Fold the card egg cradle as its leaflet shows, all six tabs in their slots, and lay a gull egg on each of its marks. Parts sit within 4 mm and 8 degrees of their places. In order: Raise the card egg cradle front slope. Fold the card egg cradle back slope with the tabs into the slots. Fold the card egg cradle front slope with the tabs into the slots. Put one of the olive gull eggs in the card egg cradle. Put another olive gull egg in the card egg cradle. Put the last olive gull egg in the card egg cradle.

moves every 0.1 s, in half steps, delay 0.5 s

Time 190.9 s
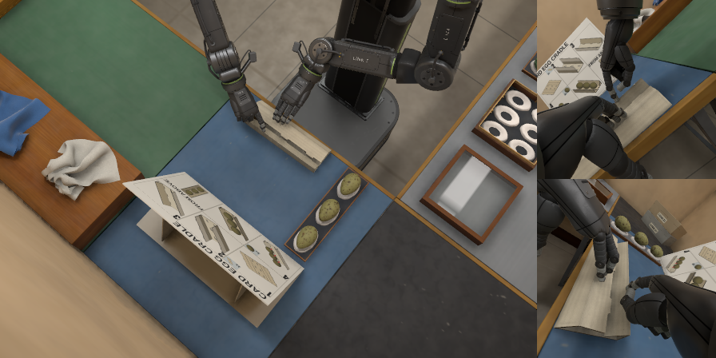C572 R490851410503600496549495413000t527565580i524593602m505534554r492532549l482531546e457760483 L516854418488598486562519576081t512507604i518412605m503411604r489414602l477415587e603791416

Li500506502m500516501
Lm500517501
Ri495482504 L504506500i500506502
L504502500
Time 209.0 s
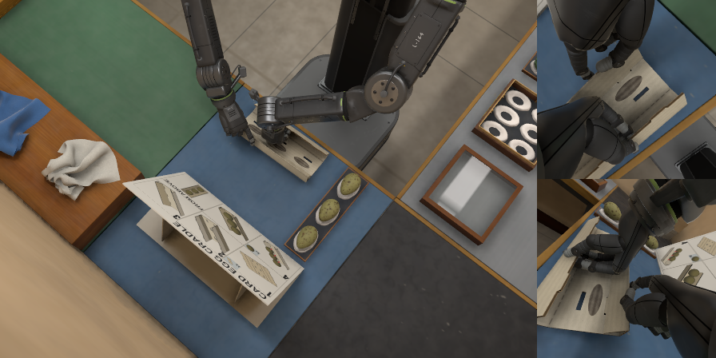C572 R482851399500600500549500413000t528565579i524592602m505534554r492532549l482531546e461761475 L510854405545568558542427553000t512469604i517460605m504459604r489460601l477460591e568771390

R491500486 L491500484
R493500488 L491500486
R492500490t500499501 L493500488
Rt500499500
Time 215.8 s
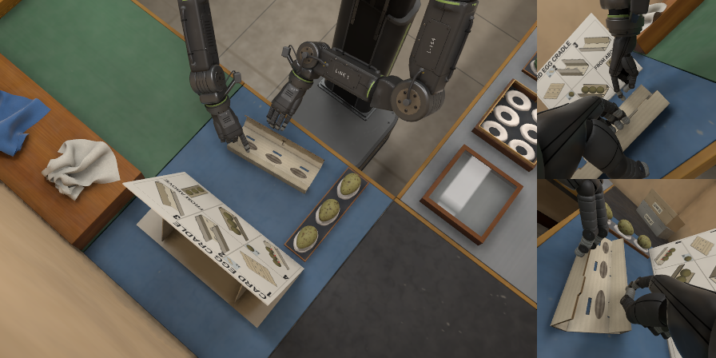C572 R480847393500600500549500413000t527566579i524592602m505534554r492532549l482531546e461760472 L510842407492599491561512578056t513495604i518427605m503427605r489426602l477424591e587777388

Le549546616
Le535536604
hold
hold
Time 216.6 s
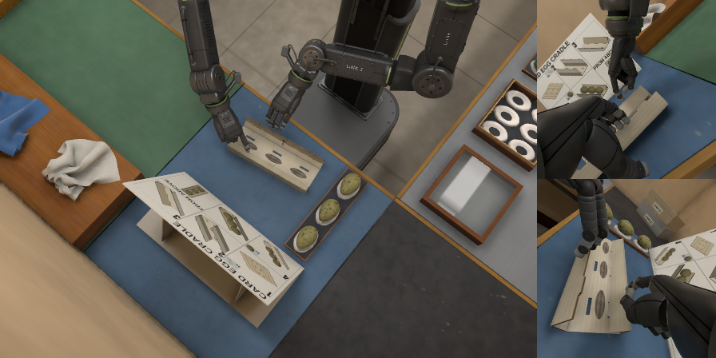C572 R480847393500600500549500413000t527566579i524592602m505534554r492532549l482531546e461760472 L510842408493599491562511578056t513495604i518427605m503427605r489426602l477424591e602791415

R500500498500496500500 L502502502500496500500
R500502494500492500500 L500504504498492502500
R499502488500488500500 L500504504498490502500
R499502486500486500500 L498504504498490502500
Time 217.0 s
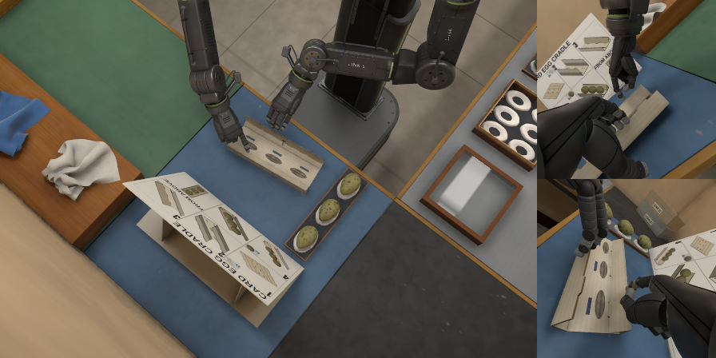C572 R480847393500600500549500413000t527566579i524592602m505534554r492532549l482531546e461760472 L510842407493599491562512578056t513495604i518427605m503427605r489426602l477424591e603792417

R499502484500484500500 L498504502498490502500
R499504484500484500500 L498504502498488500500e491506528
R499504488 L498504504500488500500
R500506494 L500504506500490500500
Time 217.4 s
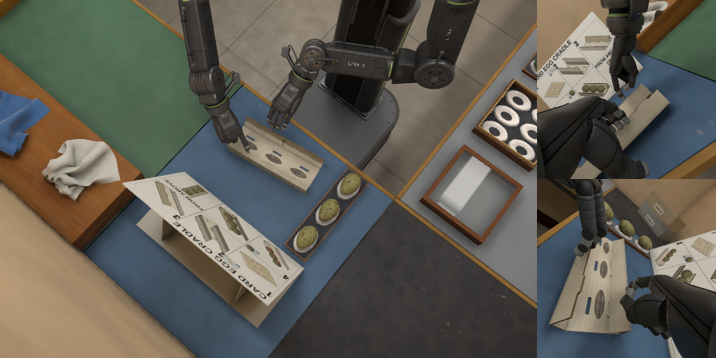C572 R479848392500600500552500415000t527566579i524592602m505534554r492532549l482531546e462761471 L510843408492599490559513580056t513495604i518427605m503427605r489426602l477424591e602792418

R502508500 L502506506500492500500
R502510502 L500506504
R502510502 L500506502
R502508500 L500506500
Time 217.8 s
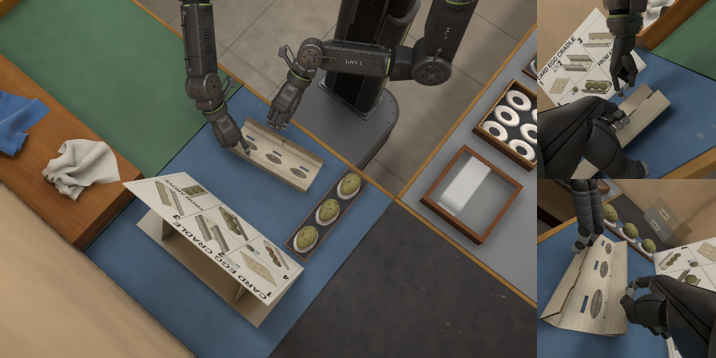C572 R479848390500600500559500419000t527566579i524592602m505534554r492532549l482531546e466763468 L510843408493599489554513583056t513495604i518427605m503427605r489426602l477424591e601793422

R500508500 L502508500
R500510502 L502508498
R500512502 L500506496498500502500
R500514502 L496502494
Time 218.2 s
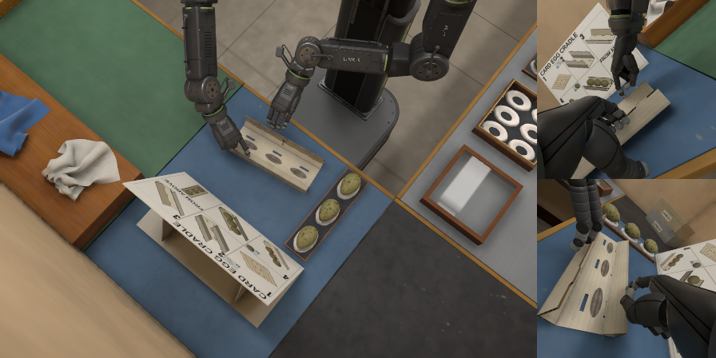C572 R479850390500600500559500419000t527566579i524592602m505534554r492532549l482531546e467764468 L509844408493599489552513585056t513495604i518427605m503427605r489426602l477424591e600793424

R502514502 L494500490
L493500488
Ri502497502 L495500488
L495500488
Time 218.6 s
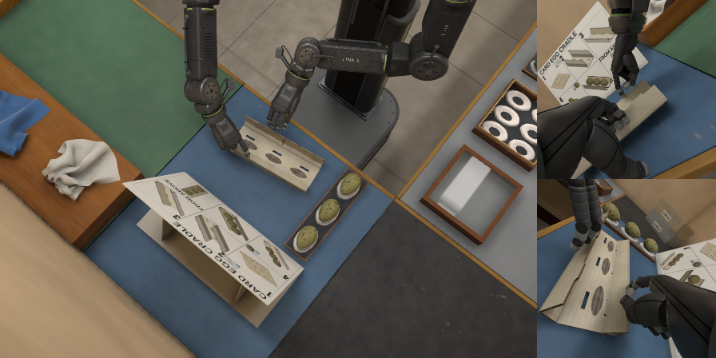C572 R478850389501600500559499419000t527566579i524593601m505534554r492532549l482531546e469765467 L509845408493599489552513585056t513495604i518427605m503427605r489426602l477424591e600793424

Ri503495502 L496500490
Ri503495502 L495502488498500500500
Ri504495502 L495502488
Ri504493503 L495502488498500502500i500498500
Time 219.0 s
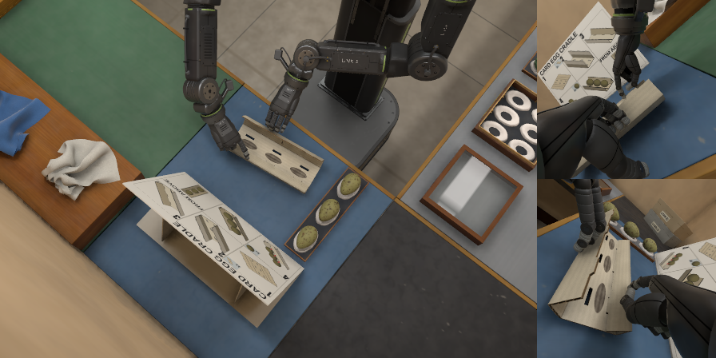C572 R478851389502600499559498419000t527566579i522596600m505534554r492532549l482531546e470766467 L508846407492599488551515585056t513495604i518427605m503427605r489426602l477424591e599793423

Ri503492503 L495502488
Ri503491503 L495502488i500497500
L495502488i500496500
Ri503491503 L495502488
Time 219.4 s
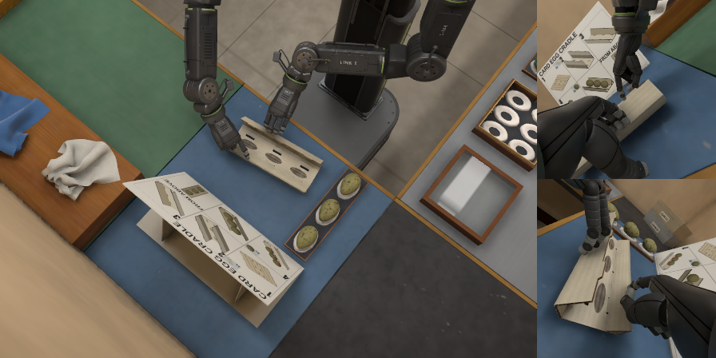C572 R478851389502600498559498419000t527566579i523596601m505534554r492532549l482531546e470766467 L507846405492599487552515584055t513495604i518428605m503427605r489426602l477424591e598793423

L495504488i500496500
Ri501492502 L495504488
L495504488i500496500
Ri499492502 L495504488
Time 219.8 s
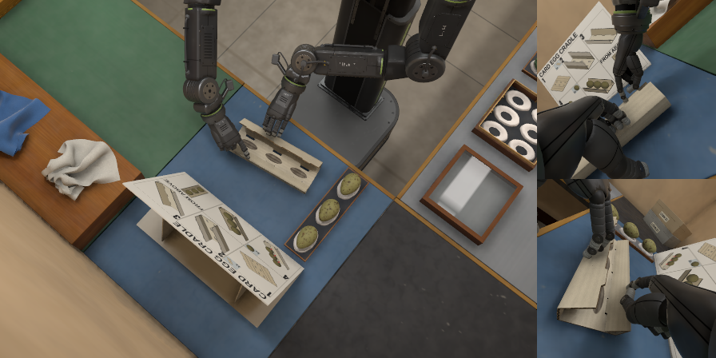C572 R478851389502600498559497419000t527566579i525594601m505534554r492532549l482531546e470766467 L506846403492599486551516584055t513495604i518428605m503427605r489426602l477424591e597793422

Ri499491503 L496506490
L496506490
Ri498491503 L496506490
L496508490
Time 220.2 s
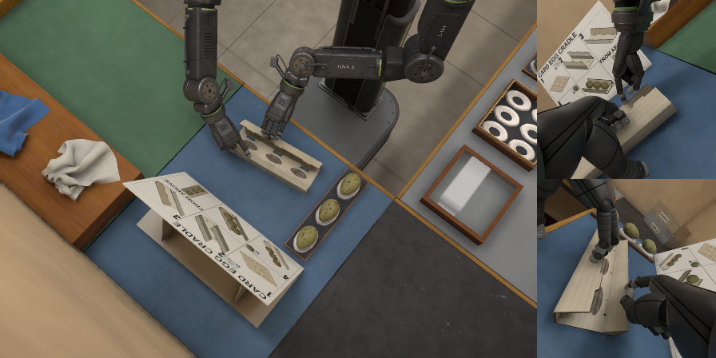C572 R478851389502600498559497419000t527566579i527594601m505534554r492532549l482531546e470766467 L505847402491599486551516584056t513495604i518427605m503427605r489426602l477424591e596793421

Ri497491503 L496508490i499498499
L496508492
Ri497490504 L496508492i499499500
L496508492
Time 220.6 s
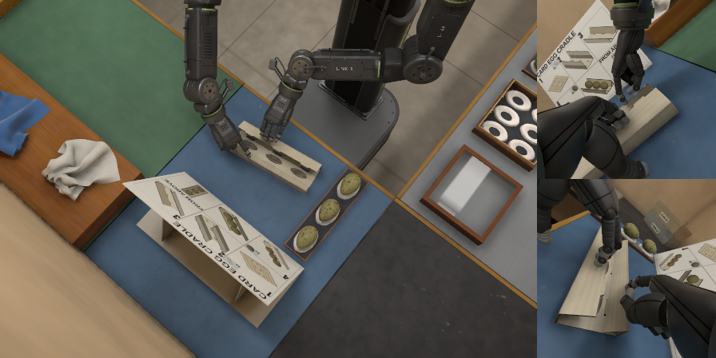C572 R478851389502600498559497419000t527566579i527594601m505534554r492532549l482531546e470766467 L505847401491599486551516584057t513495604i518425606m503427605r489426602l477424591e595793421

L496510492i500501500
Ri497490503 L496510494m500499501
hold
L498508498i501501500m500498501
